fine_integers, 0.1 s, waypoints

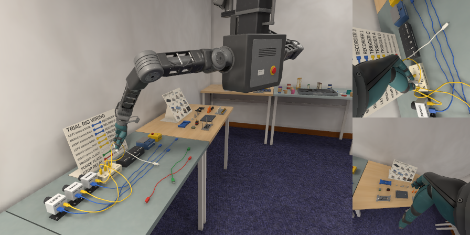R 399 -352 622, 0 0 -100, 100 0 0, 96, tips 15 -12 123, 21 106 124, 4 106 125, -13 107 122. L 366 637 179, -22 58 -78, -75 41 51, 0, tips 12 -36 124, 17 -57 126, 7 -45 62, -10 -43 56. Base. Camera -694 1004 681, 77 -56 -30, -60 -80 -4
39896,-35231,62211,-22210,-22218,5,9600,1494,-1205,12306,2111,10566,12424,395,10633,12532,-1255,10669,12162,36625,63710,17908,-13261,25761,10002,36,1217,-3579,12423,1682,-5725,12593,668,-4504,6250,-986,-4331,5559,0,0,0

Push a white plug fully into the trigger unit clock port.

39876,-35223,62124,-22208,-22212,1,9600,1492,-1200,12307,2112,10562,12425,393,10631,12533,-1256,10666,12164,39557,63761,16793,-17308,21164,9574,0,1643,-5185,11941,1899,-4141,11992,666,-4487,6294,-984,-4242,5599,1,-3,6
